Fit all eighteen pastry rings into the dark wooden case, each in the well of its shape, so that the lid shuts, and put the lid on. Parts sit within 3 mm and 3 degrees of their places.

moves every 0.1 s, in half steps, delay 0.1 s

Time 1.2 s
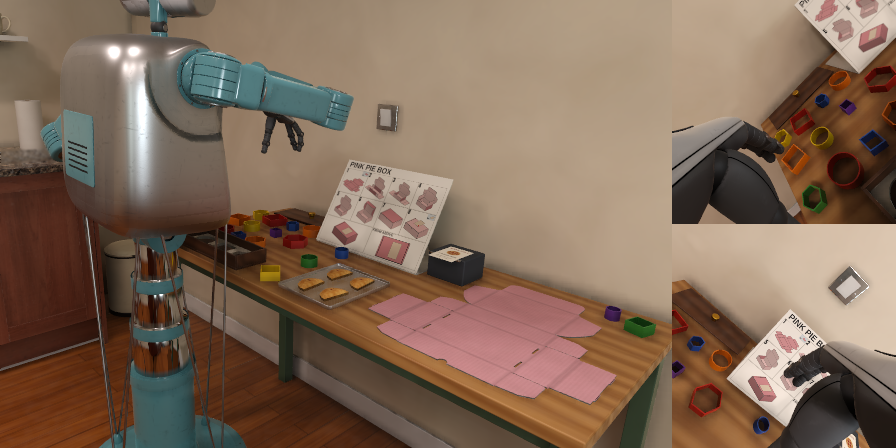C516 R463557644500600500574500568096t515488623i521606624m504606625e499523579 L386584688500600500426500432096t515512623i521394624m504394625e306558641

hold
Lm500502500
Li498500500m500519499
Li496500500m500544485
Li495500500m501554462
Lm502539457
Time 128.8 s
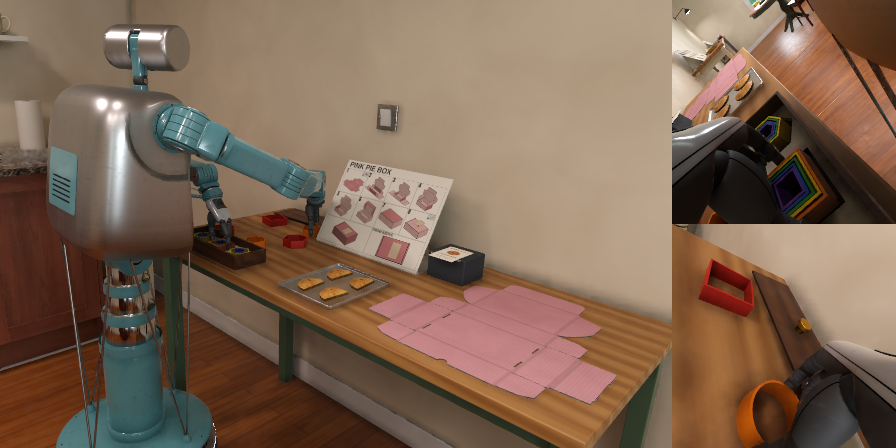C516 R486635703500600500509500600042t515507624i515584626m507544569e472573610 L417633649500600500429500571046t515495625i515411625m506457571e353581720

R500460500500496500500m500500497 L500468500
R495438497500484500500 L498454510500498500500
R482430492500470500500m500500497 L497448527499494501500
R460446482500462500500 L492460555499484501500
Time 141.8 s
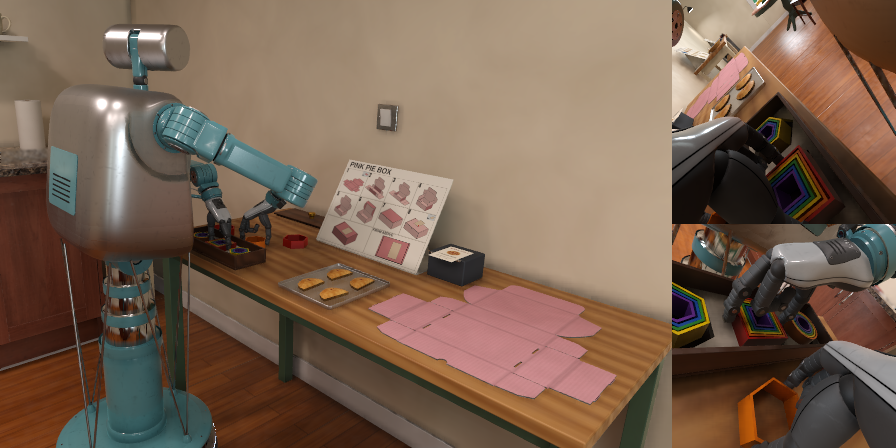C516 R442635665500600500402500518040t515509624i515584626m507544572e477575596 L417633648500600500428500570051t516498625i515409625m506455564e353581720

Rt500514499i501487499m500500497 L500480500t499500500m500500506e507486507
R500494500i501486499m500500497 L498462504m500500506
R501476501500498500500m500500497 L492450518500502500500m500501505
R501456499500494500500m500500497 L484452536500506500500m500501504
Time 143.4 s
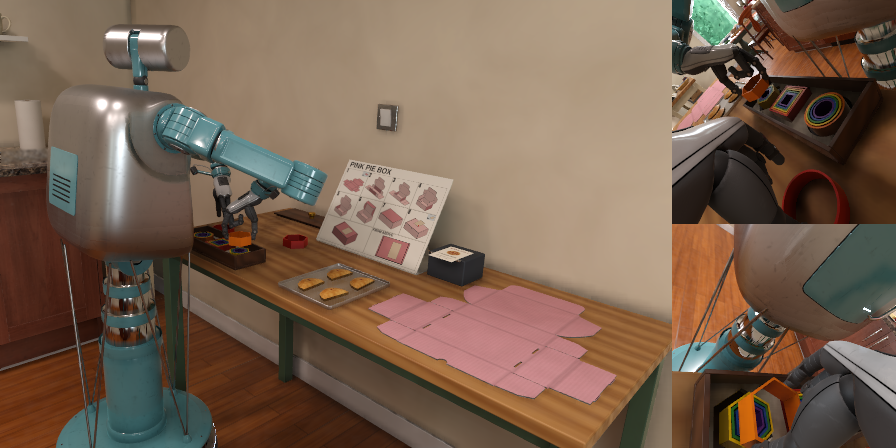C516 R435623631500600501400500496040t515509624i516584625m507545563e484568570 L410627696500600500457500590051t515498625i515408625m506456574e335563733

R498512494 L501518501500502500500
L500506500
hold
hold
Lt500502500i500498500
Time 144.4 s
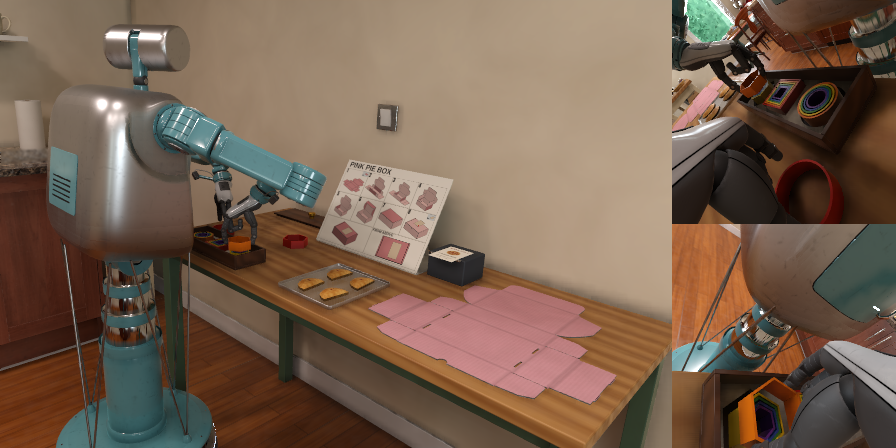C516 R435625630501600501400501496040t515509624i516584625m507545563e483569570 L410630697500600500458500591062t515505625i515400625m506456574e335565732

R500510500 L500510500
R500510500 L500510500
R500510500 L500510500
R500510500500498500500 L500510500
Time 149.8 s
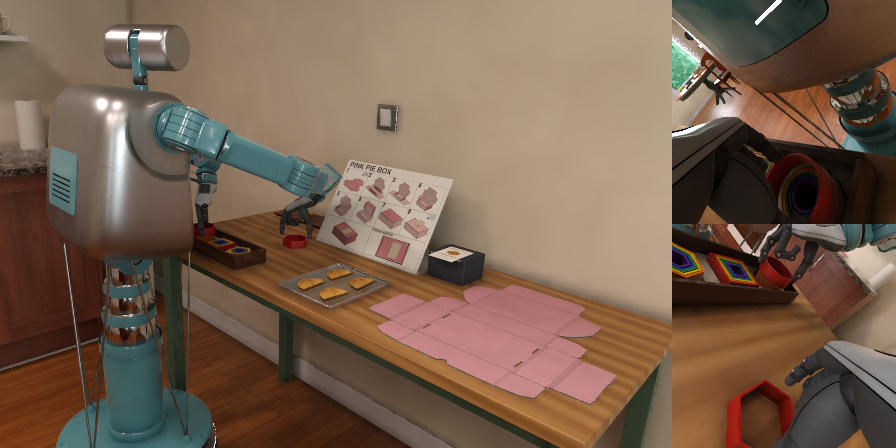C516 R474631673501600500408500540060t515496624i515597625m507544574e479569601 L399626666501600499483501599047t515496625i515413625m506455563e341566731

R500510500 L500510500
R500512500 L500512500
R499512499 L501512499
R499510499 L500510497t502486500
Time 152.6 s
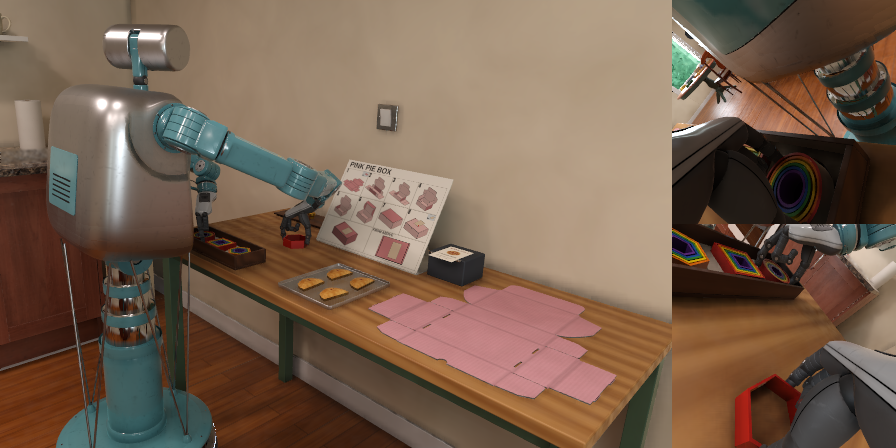C516 R473635673501600500408501540047t515504624i515588625m507544574e478571601 L400633666502600499482501598052t516499624i515409625m506455563e340570730

Ri501487500m500500497 Lt500501500i500497500m500501505
Rt501515500i501485500m500500497 Li500498500m500502507
Rm500500497 Lt499499500m500501507
R500486500m500500497 L500486500m500500506
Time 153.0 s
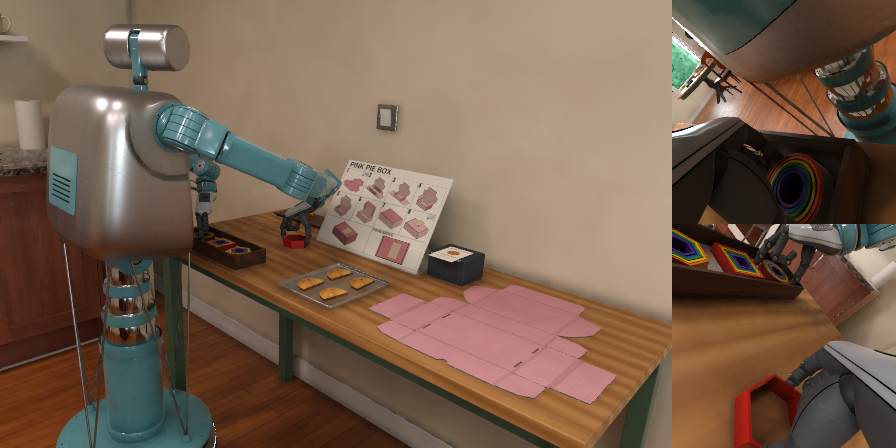C516 R473635673501600500408501540046t515504624i515587625m507544570e478571601 L400633666502600499482501598055t516502624i515406625m506457567e340570730

R500466500500496500500 L499466501
R497444497500490500500m500500497 L498452510500496500500m500500503
R491430492501484501500e517466495 L498450525500486500500
R473442470500478500500m500500497 L499464547500474500500
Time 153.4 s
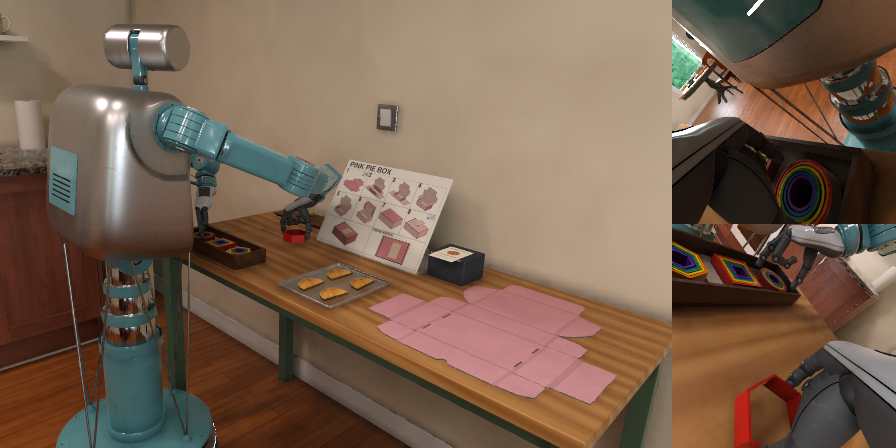C516 R473627673501600501407500536046t515504624i515587625m507544566e480566600 L399626668502600499480501598055t515501624i515405625m506457574e338565732

R451468442499474501500 L498484564500466500500
R436488428499474501500 L499498571500462500500
R434496425499474501500m500501498 L499502571500462500500
R431500425499472501500e510502448 L498502574500460500500
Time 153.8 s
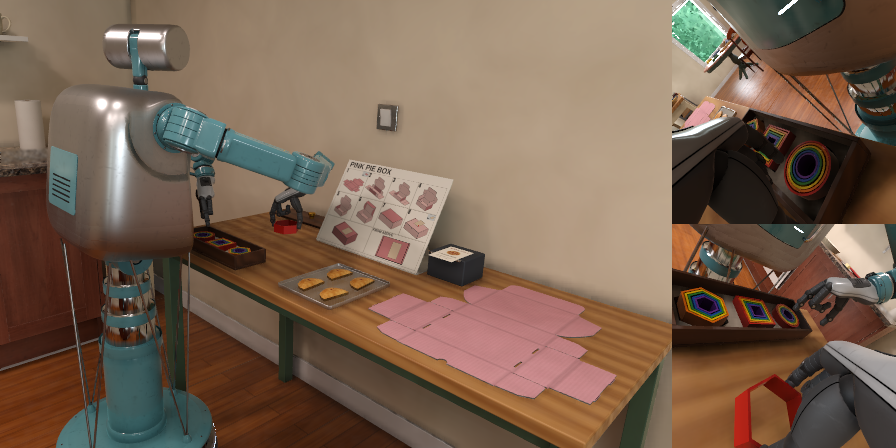C516 R463620661501600501402501519046t515504624i515587625m507544564e483566589 L399622681502600500457501590055t515501624i515405625m506457574e326562734

R430502424499472501500e509502452 L498502574500460500500e450480501
R431502425499474501500e504502456 L498502574500460500500
R435502427500474503500e502504460 L497500572500462500500
R440502433500478503500 L497502572500462500500
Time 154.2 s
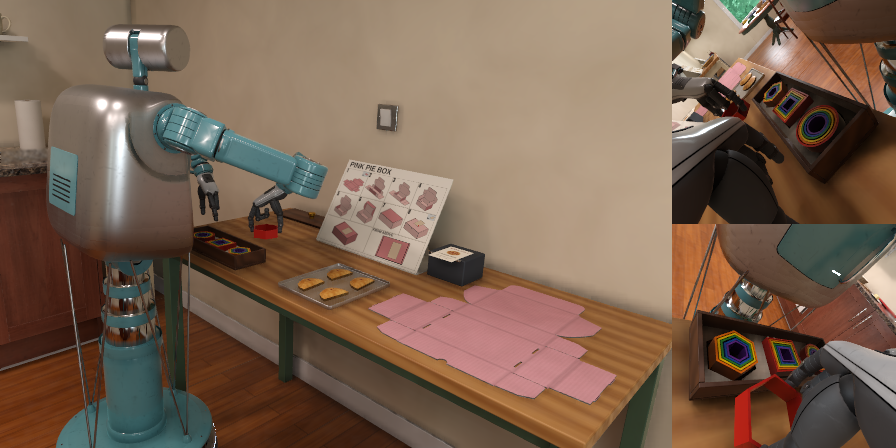C516 R450620647501600501400501502046t515504624i515587626m507545562e484566582 L399622694502600500435502576055t515501624i515405625m506457574e318559734

R445502441499482501500 L497500572500460500500
R455504452499488501500 L498500574500460500500
R463508458 L497500572500460500500
R473512470 L499502571500460500500
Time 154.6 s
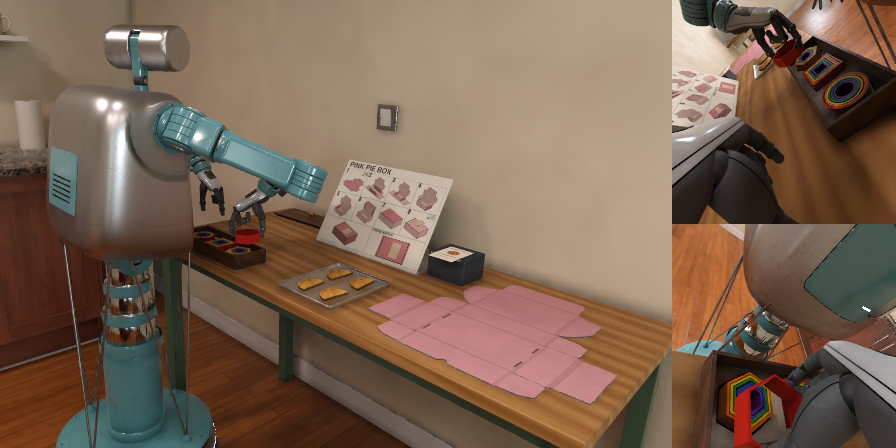C516 R438621634500600501401500488046t515504624i515587626m507545562e484567574 L398623711502600500414502552055t515501624i515405625m506457574e309556733

R484518482 L499500571500462500500
R493516493 L498500574501462501500
L498502574501460501500
R500502500 L498502574500460500500
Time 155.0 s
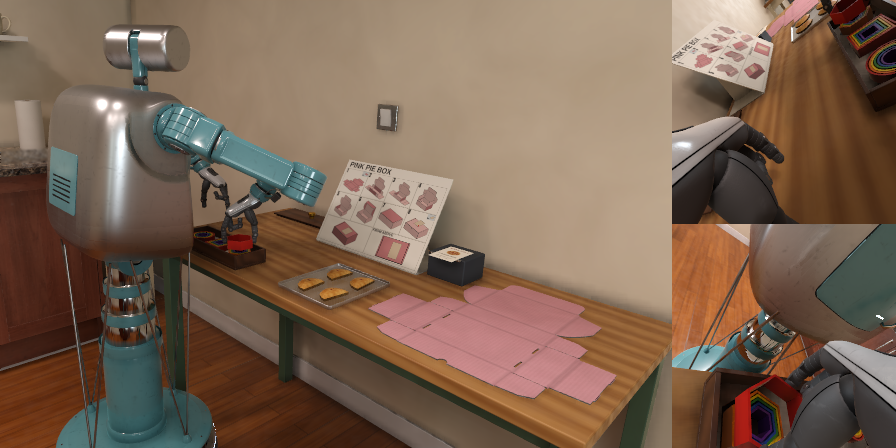C516 R434624631500600501401500488046t515504624i515587626m507545562e484569572 L398623725501600500404501529055t515501624i515405625m506457574e307555732

L497500572500460500500
L497500572500460500500
L497500572500462500500
L499500571500462500500e505494503
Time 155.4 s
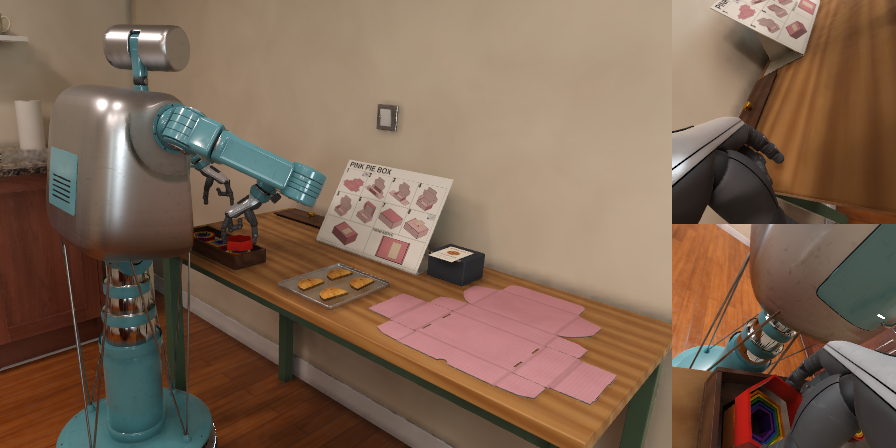C516 R434624631500600501401500488046t515504624i515587626m507545562e484569572 L398623742501600500400501496055t515501624i515405625m506457574e306555732

L500500572501460499500
L499502571503460500500
L499502571501460501500
L498500574500462500500
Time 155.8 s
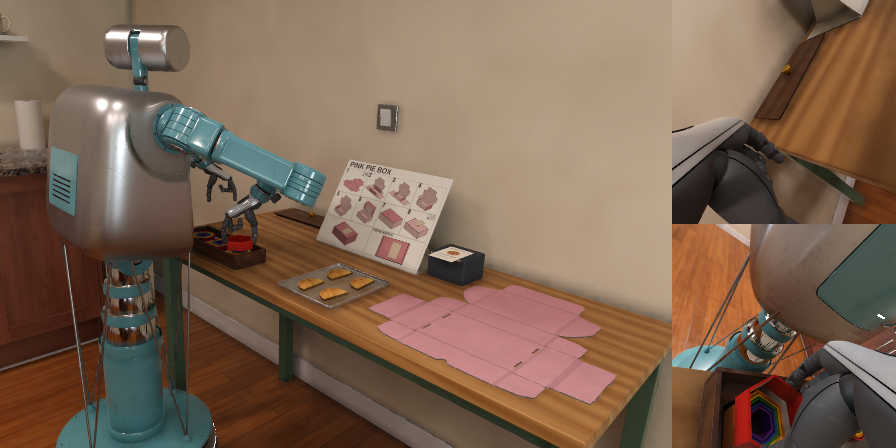C516 R434624631500600500401500488046t515504624i515587626m507545562e484569572 L398623755501600501404501471055t515501624i515405625m506457574e307554732

L498498574500462500500
L498500574500460500500
L498500574501460501500
L497500572501460501500
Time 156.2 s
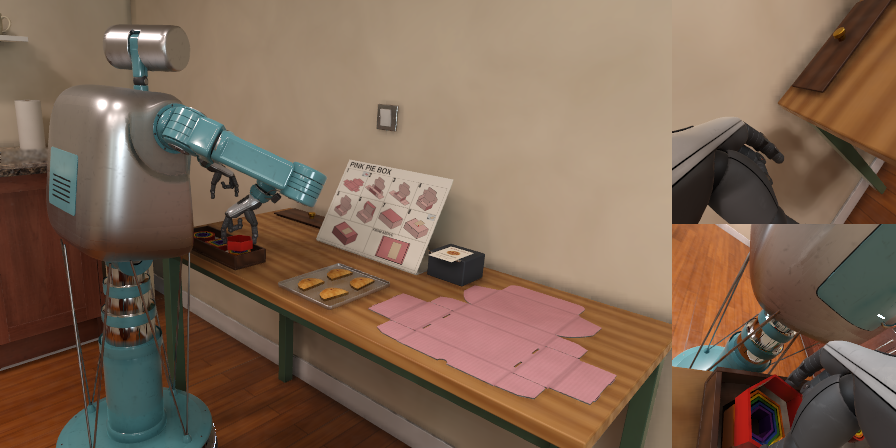C516 R434624631500600500401500488046t515504624i515587626m507545562e484569572 L398623773500600500418500442055t515501624i515405625m506457574e313556734

L498498574501460499500
L498500574501460499500
L497502572501462501500
L497502572501462501500
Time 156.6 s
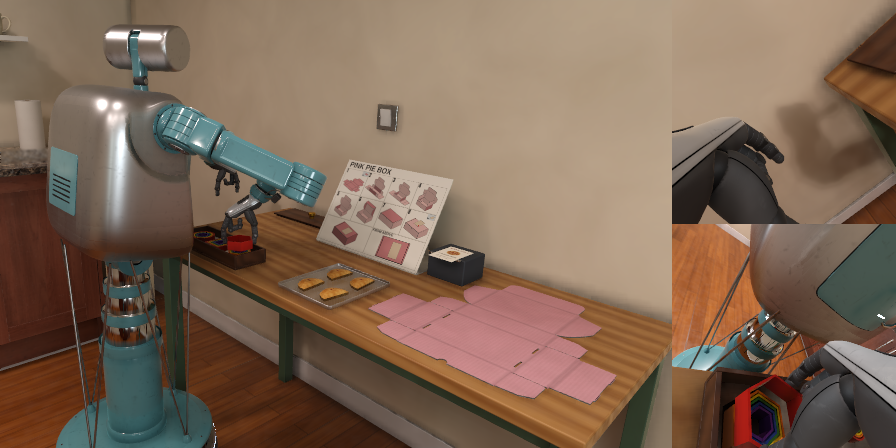C516 R434624631500600500401500488046t515504624i515587626m507545562e484569572 L397623788500600500438500421055t515501624i515405625m506457574e321558735

L497500569501464501500
L498502561501474501500
L499504547
L498504528501498499500
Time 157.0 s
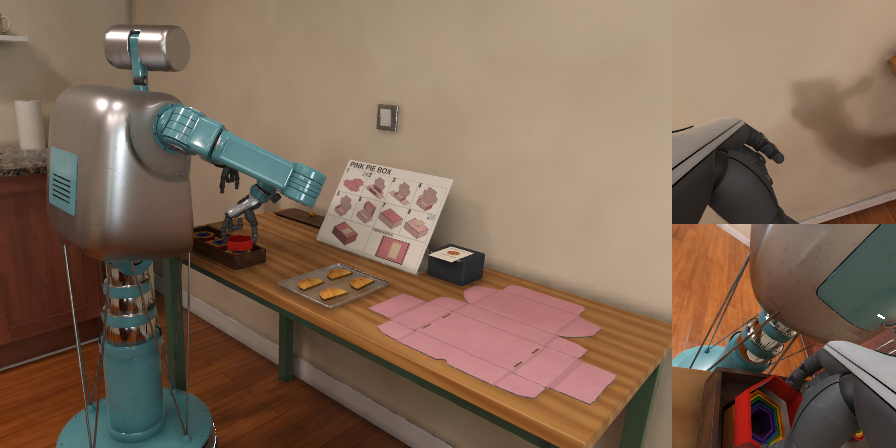C516 R435624631500600500401500488046t515504624i515587626m507545562e484569572 L397623800500600500456499410055t515501624i515405625m506457574e330559735

L499500511
hold
hold
hold
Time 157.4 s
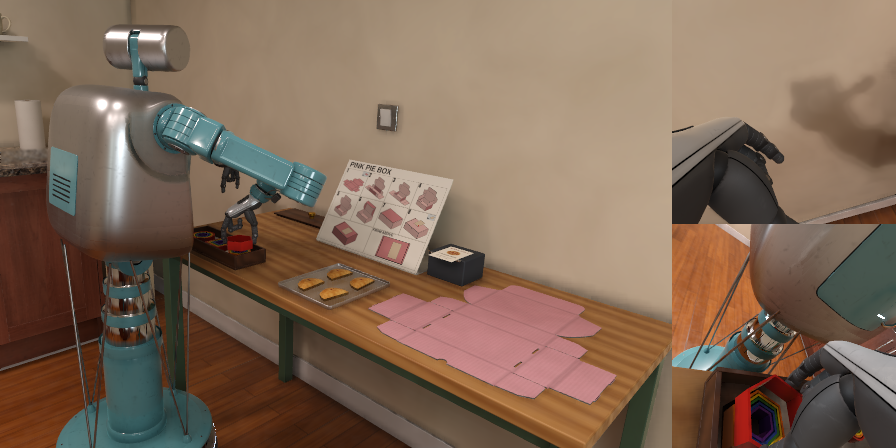C516 R434624631500600501401500488046t515504624i515587626m507545562e484569572 L397624804500600500457500410055t515501624i515405625m506457574e333559734

R500502500
R500506500501498499500
R500510500
R500510500
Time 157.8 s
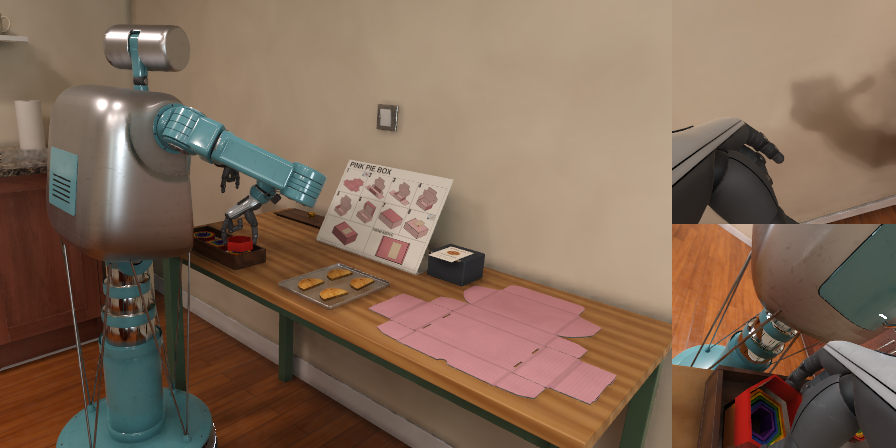C516 R435625631500600501401500487046t515504624i515587626m507545562e483569572 L397624804500600500457500410055t515501624i515405625m506457574e333559734

R501510499501500501500
R501510499
R500510500
R497510500
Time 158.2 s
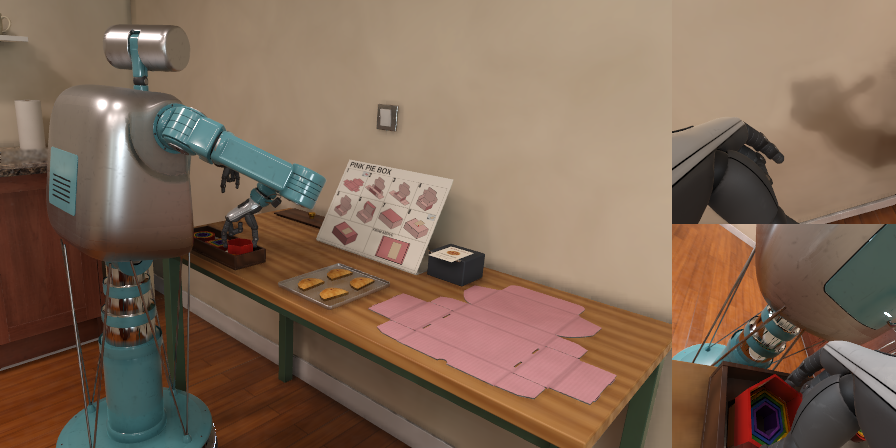C516 R435627630500600502401500487046t515504624i515587626m507545562e483570572 L397624804500600500457500410055t515501624i515405625m506457574e333559734

R499512499
R500512500
R500510500
R500510500
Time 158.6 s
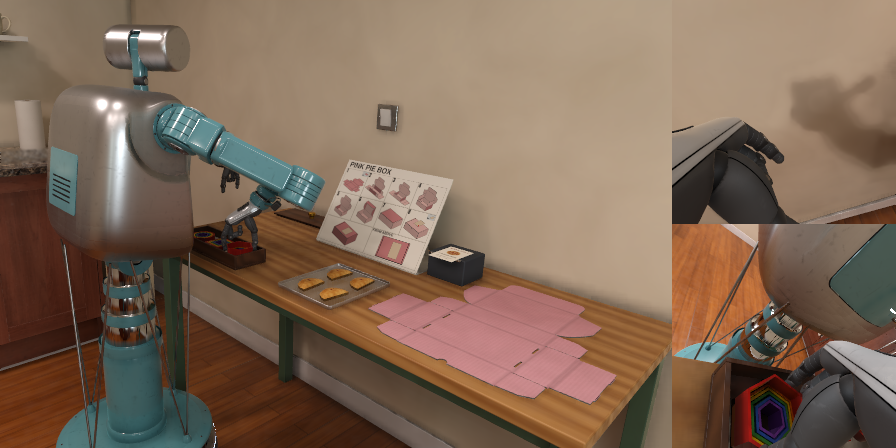C516 R434630630500600502401500487046t515504624i515587626m507545562e483571572 L397624804500600500457500410055t515501624i515405625m506457574e333559734

R500510500
R500510500
R500510500
R500512500
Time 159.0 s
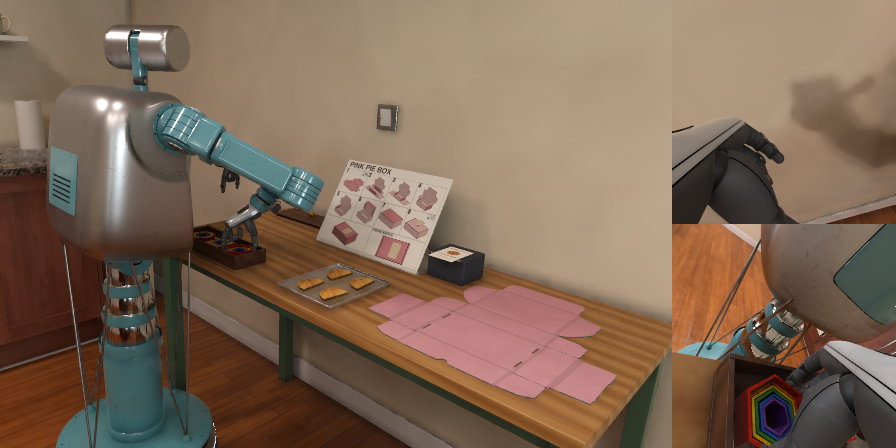C516 R434632630500600502401500487046t515504624i515587626m507545562e482572572 L397624804500600500457500410055t515501624i515405625m506457574e333559734

R500510500
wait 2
Rt500514500i501487500
Rt500506500i501494500
Rt500499500i500501500
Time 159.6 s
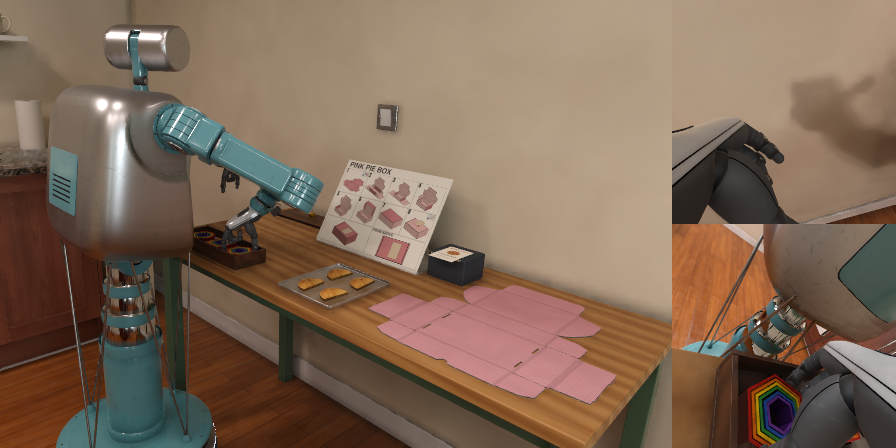C516 R434633630500600502401500487046t515505624i515587626m507545562e482572572 L397624804500600500457500410055t515501624i515405625m506457574e333559734

hold
Rt500498500i500501500
Rt500498500i500502500
Rt500497500i500503500
Ri500503500m500500501
Rt500499500i500503500m500499505
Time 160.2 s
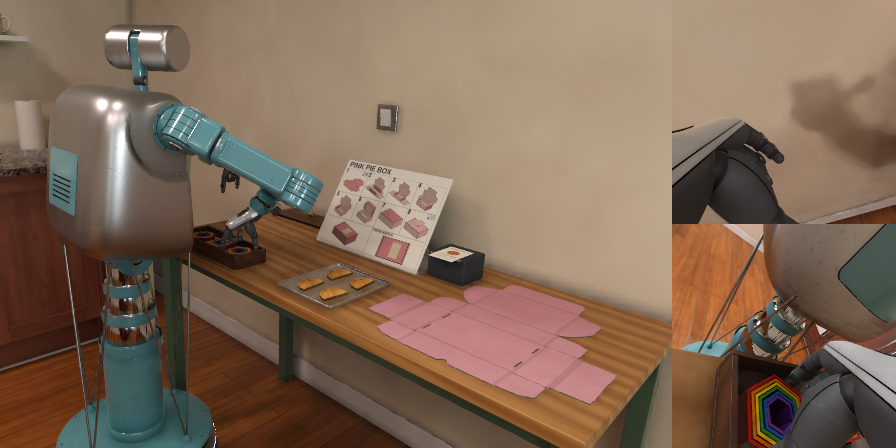C516 R434633630500600502401500487052t515500624i515591626m507545562e482572572 L397624804500600500457500410055t515501624i515405625m506457574e333559734

R500488500m500499506
R500468500m500500506
R506452500500504500500m500500506e512474495
R513448499500512500500m500500505e512468487 Le503492500
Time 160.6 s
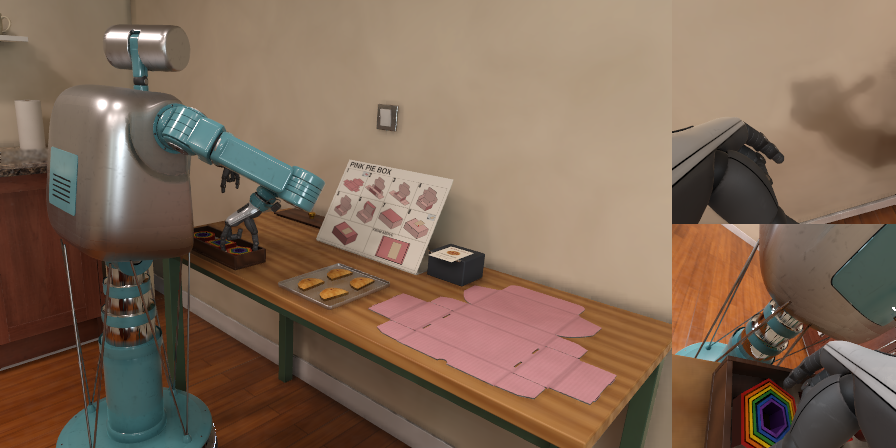C516 R434629630500600502401500487054t515500624i515593626m507544569e482571572 L397624804500600500457500410055t515501624i515405625m506457574e333559734

R523460499500524500500m500499504
R534478496499534501500
R541490495499538501500
R543494497500538500500
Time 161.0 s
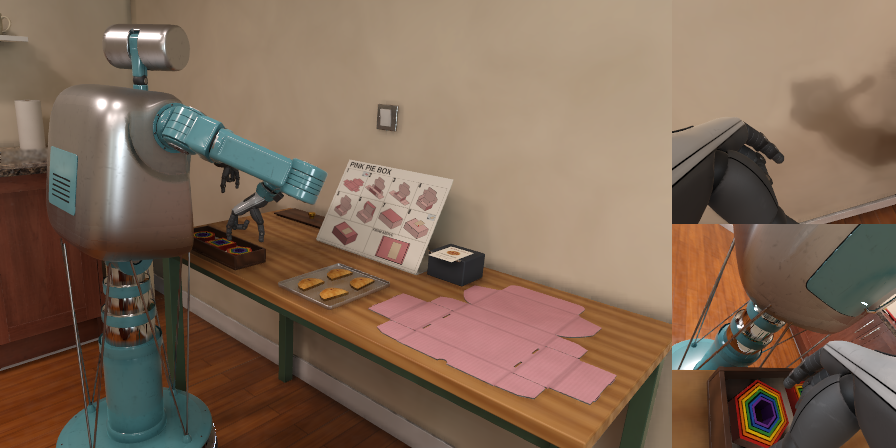C516 R441622630500600501400500510053t515500624i515593626m507543574e484565563 L397624804500600500457500410055t515501624i515405625m506457574e333559735

R543494497500538500500
R543494497500538500500
R543494497500538500500
R543496497500538500500
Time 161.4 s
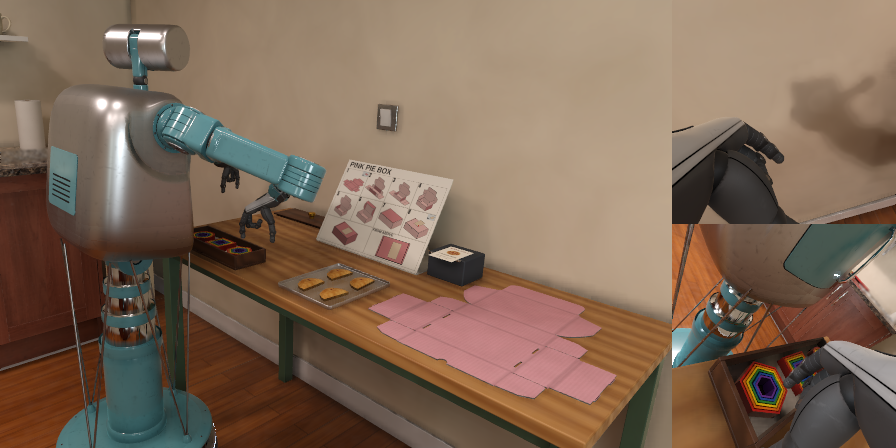C516 R450620629500600501407500537053t515500624i515593626m507543574e483561554 L397624804500600500457500410055t515501624i515405625m506457574e333558735

R544496496500538500500
R544494496500538500500
R541494495500538500500
R540494494500538500500
